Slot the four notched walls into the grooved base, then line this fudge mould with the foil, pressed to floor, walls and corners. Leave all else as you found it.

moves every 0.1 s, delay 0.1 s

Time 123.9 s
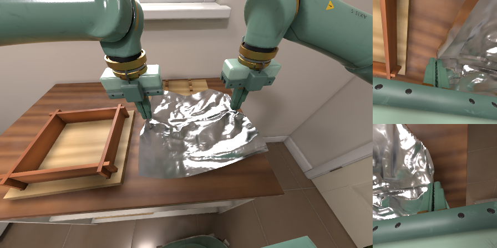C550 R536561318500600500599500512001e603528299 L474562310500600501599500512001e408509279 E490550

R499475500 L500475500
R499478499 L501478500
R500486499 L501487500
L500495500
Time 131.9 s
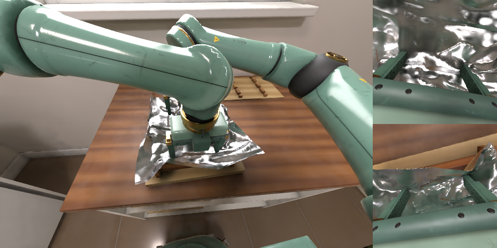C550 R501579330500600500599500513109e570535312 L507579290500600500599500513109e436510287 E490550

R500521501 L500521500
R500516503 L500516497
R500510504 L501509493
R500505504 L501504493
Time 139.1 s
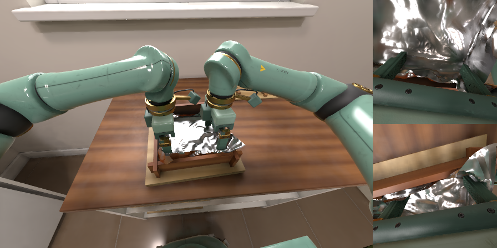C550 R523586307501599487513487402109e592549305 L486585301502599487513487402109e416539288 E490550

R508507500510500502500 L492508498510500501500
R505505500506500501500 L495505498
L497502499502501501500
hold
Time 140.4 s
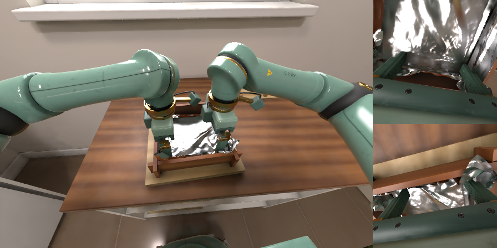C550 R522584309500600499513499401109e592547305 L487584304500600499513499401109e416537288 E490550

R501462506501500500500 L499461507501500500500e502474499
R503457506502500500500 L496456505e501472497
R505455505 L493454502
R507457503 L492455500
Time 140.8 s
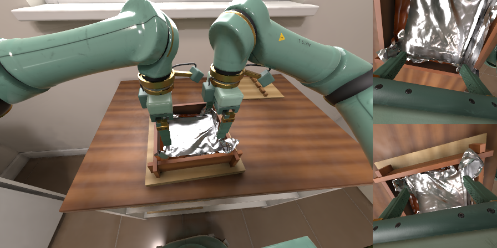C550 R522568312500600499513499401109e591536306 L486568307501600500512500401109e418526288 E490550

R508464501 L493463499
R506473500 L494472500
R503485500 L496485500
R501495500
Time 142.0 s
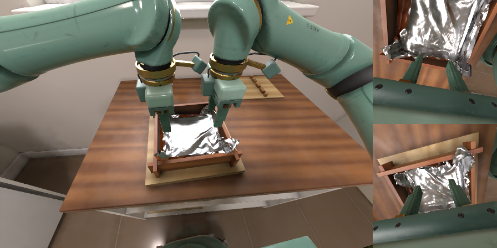C550 R520567310500600500513500401045e588535307 L488567305500600500513500401045e419524288 E490550

R495533494 L506534496
R498530498 L502531498
R503524500 L499524499
R509517500 L496516500
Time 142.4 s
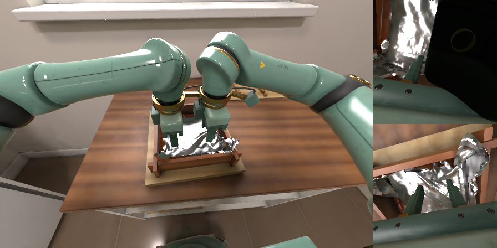C550 R517582308500600500513500401045e587546307 L491583304500600500513500401045e421535290 E490550

R511508500 L493508499
R512501501 L490501498
R511496501 L488496497
R511494501 L488494496
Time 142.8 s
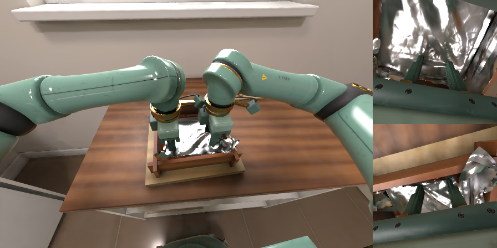C550 R521587308500600500513500401045e592548305 L489587304500600501513501401045e418539289 E490550

R511493501 L488492497e489498496
R510492501 L489491498
R506490500 L493491499
R502489499 L498490499
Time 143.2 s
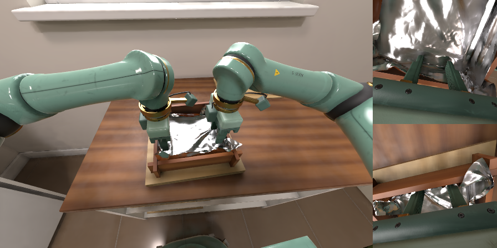C550 R526584309500600500513500401045e596547303 L483584303501600501513501401045e413537287 E490550

R493491498 L507491500
R484493500500499499500 L515493502
R480489506500496499500 L517489506500497500500
R481484512500492500500 L515484509500493500500
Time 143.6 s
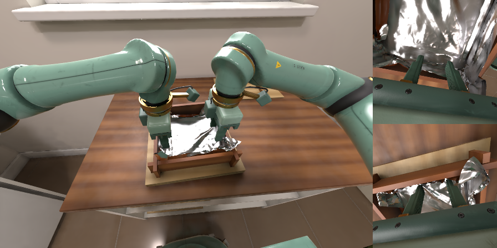C550 R523581309500600500513500401045e593544305 L486581303500600501513501401045e416534288 E490550

R485486512500489501500 L511485506500489500500
R490491511500486501500 L508490501500486500500
R493495509501483500500 L506495497500483500500
R496497508501482500500 L505497494500481499500
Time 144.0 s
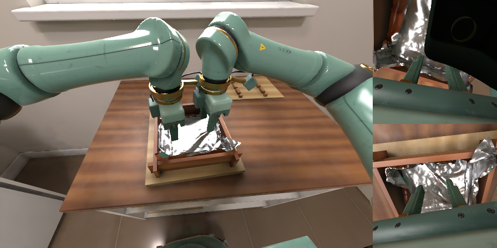C550 R516575314500600499529499404045e586539308 L491575306500600500528500404045e421527289 E490550

R497499507500482500500 L504498492500481499500e501493499
R497500508500481501500 L504499492500482500500e502493499
R496500507500481500500 L505500492500482500500e503491499
R495499506501481500500 L506499493500481500500e504490499
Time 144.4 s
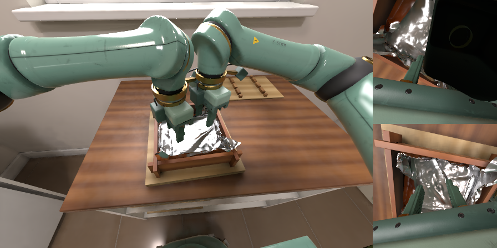C550 R515575318500600499555499416045e585536308 L493575303500600500554500416045e422524289 E490550

R494499505501481500500 L506500493500481500500e504490499
R494499505500481501500 L506500493500481500500e504490499
R493500505500482500500 L507500494500481500500e505490499
R492499505500482500500 L507499495500481500500e506491499
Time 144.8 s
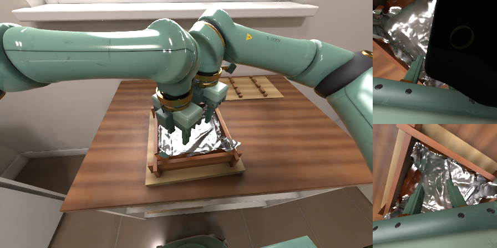C550 R512575320500600499576500435045e583533309 L496575300500600501576500435045e424519288 E490550

R492498504500481500500 L507499495500481500500
R493499503500481500500 L507499495500482500500
R492500503501481501500 L507499496500482500500
R492500502501481501500 L508500497500481499500
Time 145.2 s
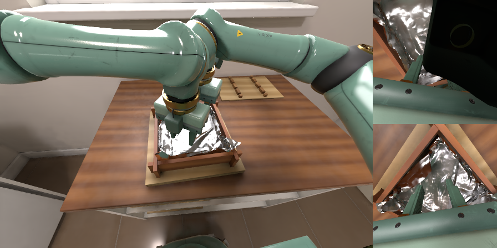C550 R509575322501600499591499460045e579531310 L499575298500600501591500459045e427515288 E490550

R492500501500481500500 L509500497500481499500
R492500500500482500500 L508500496500482500500
R492502497500482500500 L509502495500481500500
R492504495500482500500 L510504494500481500500
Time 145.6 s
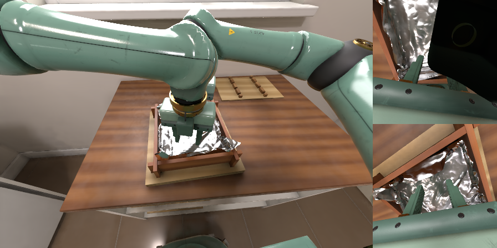C550 R505575323500600500599500487045e576529310 L502575297500600500599500487045e431511287 E490550

R493509493500484500500 L508508494500484500500
R495514492500487501500 L506513495500488500500
R498521495500493500500 L504520496500493500500
R500524500500498500500 L502524497
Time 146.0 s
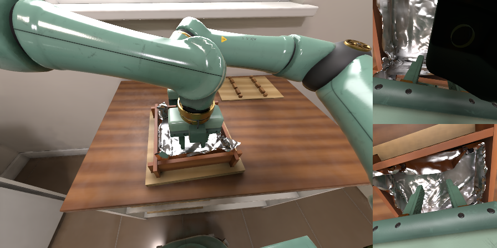C550 R503578321500600500600500509045e574531311 L505578295500600500600500509045e436509287 E490550

R499520506 L501520495
R499512510 L501512492
R499502512 L501503492
R498496513 L501497493
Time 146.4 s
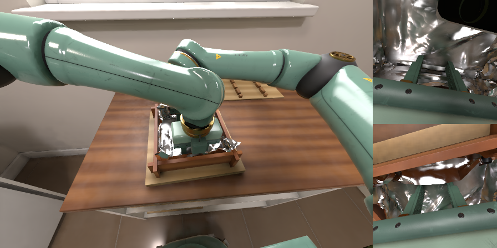C550 R502587322500600499599500513045e573535311 L506587293499600500599501513045e437513288 E490550

R497493513501500500500 L501494493
R497493513 L501494493e498500500
R498492513 L501493494e499497499
R498492512 L501493494e500494498
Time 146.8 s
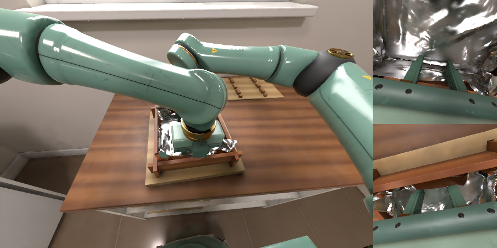C550 R501586328500600500599500513045e571533311 L507586290500600500599500513045e437512288 E490550

R499491507 L501491495e498494498
R500490501 L500490498
R502491493 L499491505500500500500
R502493487 L499492511
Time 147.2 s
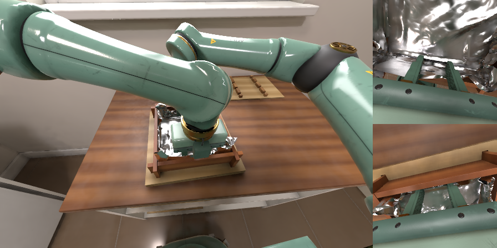C550 R501582332500600500599500513045e570531311 L507582288500600500599500513045e437509287 E490550

R502489488 L499488511
R501480492500500500540 L499480508500500500540
R500468495500500500540 L499469503501500500540
R499458498500500500540 L500461499500500500540
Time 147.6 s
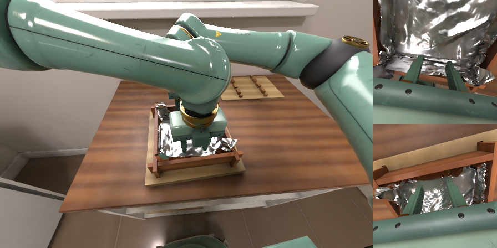C550 R501577327500600500599500513059e572528311 L507577292500600500599500513047e436507286 E490550

R499454502500500500524 L501456495500500500532
R498456505 L501457492
R499463505 L501463493
R500473504 L500472495
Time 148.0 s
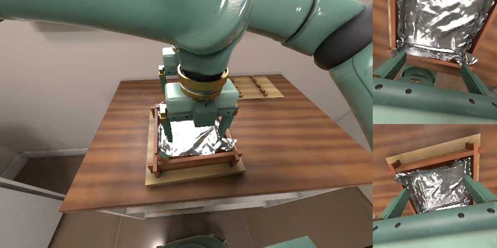C550 R501558328500600500599500513109e569516309 L507559291500600501599500513110e435496280 E490550

R501486503 L500485497
R500495501
hold
hold
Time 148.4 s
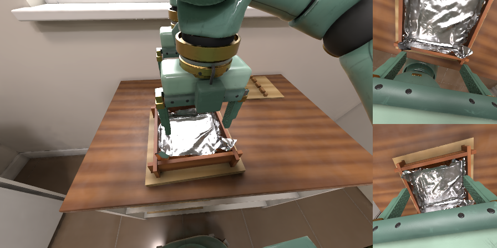C550 R501551330500600500599500513109e568511307 L507551290500600501599500513110e435492277 E490550

R500499499500500500500
hold
R501508497500500500495 L500507502500500500495
R502523492 L498521507
R503536489e510528507 L497535512
R504543487 L497542514e499529517
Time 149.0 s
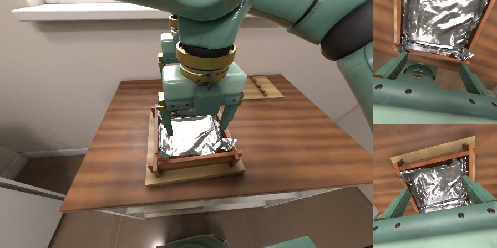C550 R501555328500600500599500513104e569514308 L506555291500600500599500513105e435494279 E490550

R504545487 L499543512e500531517
R502542488 L500541509
R501537491 L500537505
R500533496 L501533501
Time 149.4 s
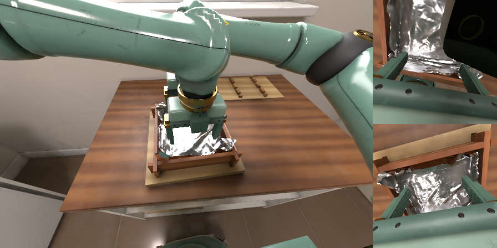C550 R503575323500600500599500513104e573528310 L506574297500600500599500513105e435507286 E490550

R499527502 L501528498
R499519506 L500520495
R498510510 L500511492
R498502511 L501503489
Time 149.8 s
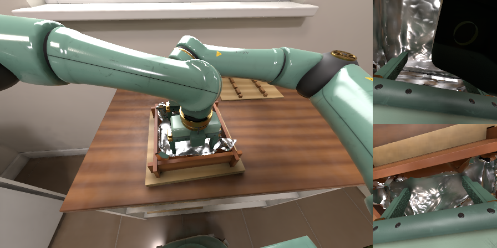C550 R502586323500600500599500513104e573535311 L506586297500600500599500513105e436514289 E490550

R498497511 L502498487
R498495511 L502495487
R499494511 L502493487
R499492510 L501492488
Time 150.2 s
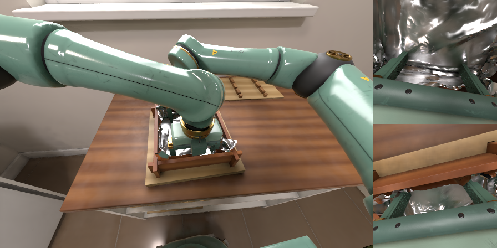C550 R501587329500600500599500513104e572534311 L507587292500600501599500513105e437513288 E490550

R499490506 L501491491
R499489503 L501490494
R500491497 L500490500
R501493490 L499493508
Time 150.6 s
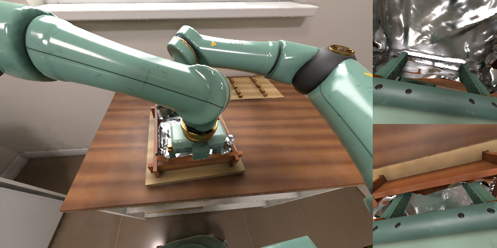C550 R501584332500600500599500514104e570532311 L507584288500600501599500513105e437509287 E490550

R502491487 L498491512
R502484490 L499485509
R501473494500500500505 L500474504500500500505
R501462497 L500464500
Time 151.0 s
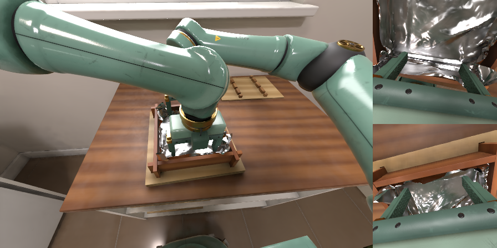C550 R502579328500600500599500513104e572529311 L506579292500600500599500513105e436508286 E490550

R501456500 L500458497e498478489
R500455503 L500454495e499476487
R499459504 L500458494e499478487
R498466503 L500467494
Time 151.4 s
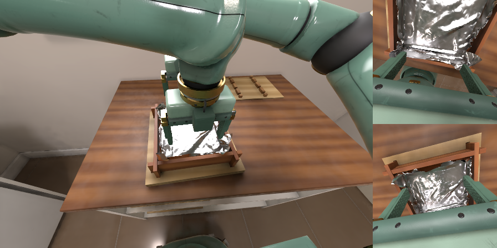C550 R502561328500600500599500513109e571518309 L506562292500600501599500513110e435498282 E490550

R499477503 L501478496
R500490501 L501490498
hold
hold
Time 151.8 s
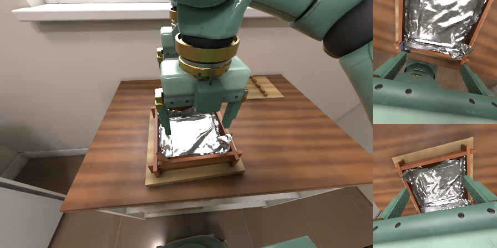C550 R502551330500600500599500513109e569511307 L507551290500600500599500513110e435493278 E490550

hold
hold
R505503498500508500460 L496503503500507500485
R509507496500516500460 L491506506500515500500
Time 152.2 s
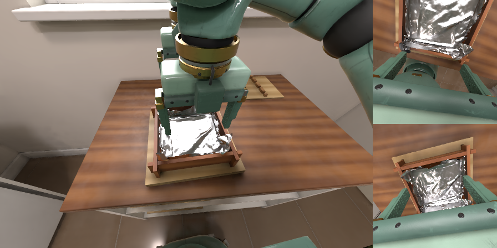C550 R502551329500600500599500512109e569511307 L506552290500600500599500512110e435493278 E490550

R511509495500518500460 L489508506500518500500
R510508494500518500460 L489507505500519500500
R510507494500518500500 L490507505500519500500
R511508493499518500500 L490507506500518500500
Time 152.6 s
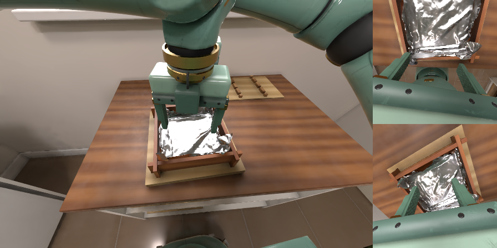C550 R506555328500600500599500488065e574515308 L502554292500600500599500488095e431499281 E490550

R510508493499518500500 L490508506500518501500
R509507493500519500500 L490507506501518500500
R508506493500518500500 L491506506501518500500
R508506493500518499500 L492506506500518500500
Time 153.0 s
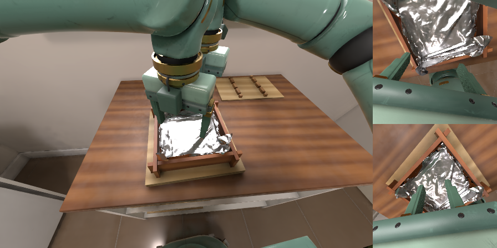C550 R510558325500600500592500461040e579519308 L498558295500600500592500461095e426505284 E490550

R507506494500518499500e506511501 L493506506500518501500
R506506493500518500500 L493506506500518501500
R506506492500518500500 L494506506500517500500e495518505
R506506491500518500500 L495507506500518500500
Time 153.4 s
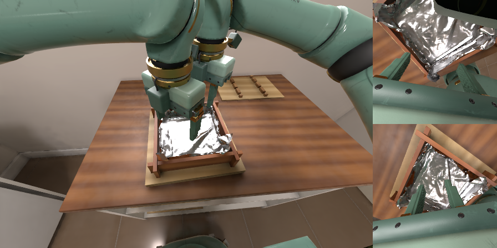C550 R513561322500600500576500435040e582523308 L494561299500600500576500435095e424511286 E490550

R505508488500518500500 L496508507500518500500
R505509485499518500500 L497509507500518500500
R505509483499518500500 L497510507500518500500
R504509481500518500500 L498510507501518500500
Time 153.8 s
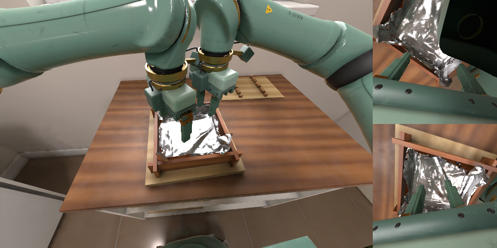C550 R515565317500600500555500416040e585528308 L493565302500600500555500416095e422519288 E490550

R504510480500518500500 L499510507501518500500
R504510481500518500500 L499510507500518500500
R503510482499518500500 L498510506500518500500e502520503
R503510482499517499500 L498511505501517500500e501521502
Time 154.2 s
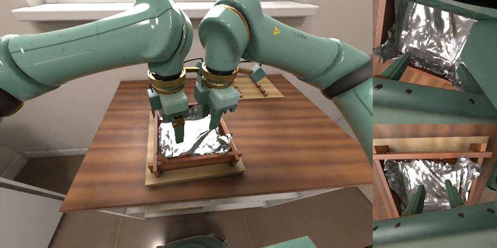C550 R517569309499600500530500405040e587534308 L492569305501600500530500405095e422527289 E490550

R502514484500513499500 L498516503501513501500e501521502
R502518487500508500500 L499521501500508501500
R501523489 L500526499500504500500
R501524490500501500500 L499528497
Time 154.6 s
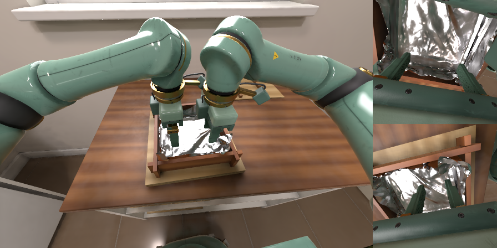C550 R518575303500600500514500401040e587541308 L491576307500600500514500401095e423536290 E490550

R503520490 L496524496
R507513491 L493517496
R510508493 L491508496
R512505495 L489500497
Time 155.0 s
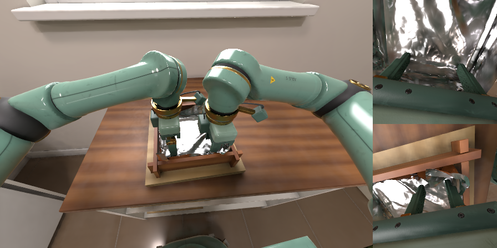C550 R519584299500600500513500401040e589547306 L490586305500600500513500401095e420544289 E490550

R513504497 L489496497
R514503499 L489494497
R513504500 L489493498
R511504500 L490493498
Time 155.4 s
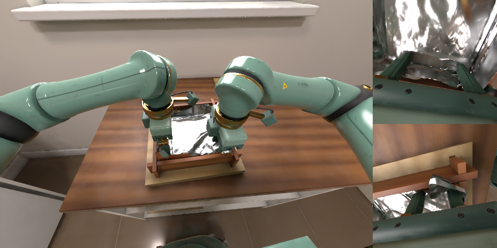C550 R526586298500600500513500401040e595548303 L484585304500600501513501401095e416544288 E490550

R506499500 L493494499e495499498
R503493500 L497495500
R502490500 L499494499
R500490499 L501494499
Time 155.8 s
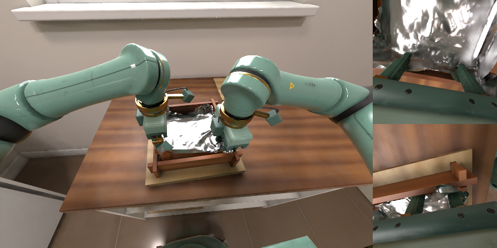C550 R528586298500600500513500401040e598548302 L482583304501600501513500401095e413543287 E490550

R492491501 L507494500
R485492503 L514493501
R486485505 L512487502
R492475507500500500540 L507477502500500500515
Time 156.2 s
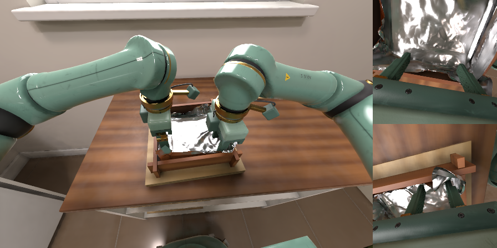C550 R524582299500600500513500401040e594546304 L486580305500600500513500401095e416540288 E490550

R496462511500500500540 L502465502
R497453515500500500540 L499456503e502468498
R499451520500500500534 L497453504
R502454523 L497455504
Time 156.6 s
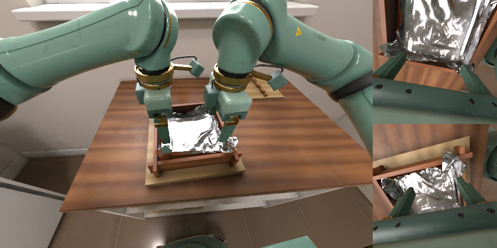C550 R522565305500600499513499401098e591535306 L486564306500600500513500401110e418529288 E490550

R502460520 L497461503
R501468514 L497469501
R500483507 L498483500
R500494502 L500494500
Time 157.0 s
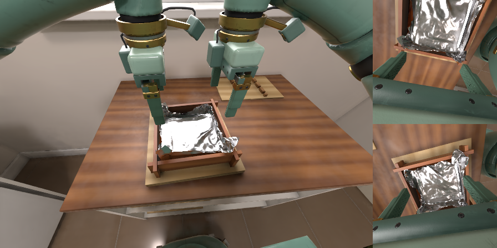C550 R523550313500600499513499401109e590522305 L485550308500600500513500401110e419515286 E490550

hold
hold
R497504503500492500460 L503503495500492500460
R494507507500485500460 L506507492500484500460e501499500
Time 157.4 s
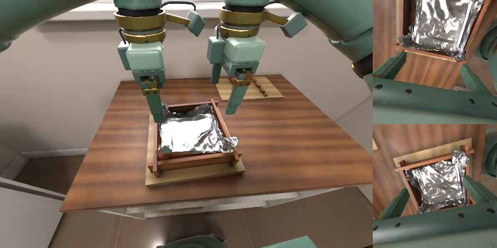C550 R523549313500600499513499401109e589520305 L485549308500600500513500401110e419514285 E490550

R493509508500482500460 L507509491500482500460e502501501
R493509508501482501462 L507509490500482500466
R493509508501482501500 L508508490500482500500
R493508508501482500500 L508508491500482500500
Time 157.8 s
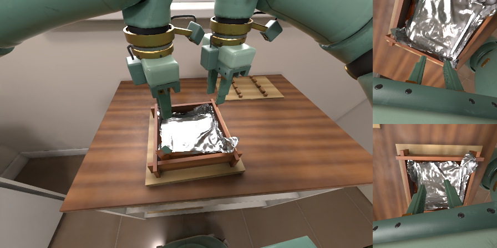C550 R519553317500600500540500408036e587521306 L488553304500600501541501409036e420513285 E490550

R492508507500482500500 L508508492500482500500
R492508506500482500500 L508508493500482499500
R492507505501482500500 L509507493500482499500
R492507505501482500500 L508506494500482500500
